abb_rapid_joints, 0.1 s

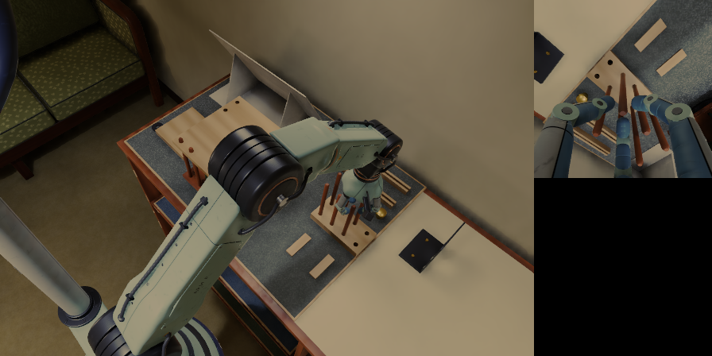R joints 4 35 87 0 54 -110, 562 -42 1011, 0 0 -100, -27 96 0, 25, tips 0 -20 147, 18 10 146, -18 10 147. Torso joints 322. Base. Camera 62 -248 1876, 38 40 -83, 73 -69 0
MoveAbsJ [4.3,35.5,86.6,0.3,54.0,-110.0], vmax, fine, tool0;
g_MoveTo 24.8;
Set_thumb [0.0,-20.4,146.7];
Set_index [17.7,10.3,146.4];
Set_middle [-17.6,10.2,146.7];
Set_torso [321.6];
Set_base [0.0,0.0,0.0];

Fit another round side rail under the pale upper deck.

g_MoveTo 12.6;
Set_thumb [0.0,-10.4,146.7];
Set_index [9.7,6.3,147.4];
Set_middle [-9.5,5.2,146.7];
Set_base [-0.1,0.0,0.0];
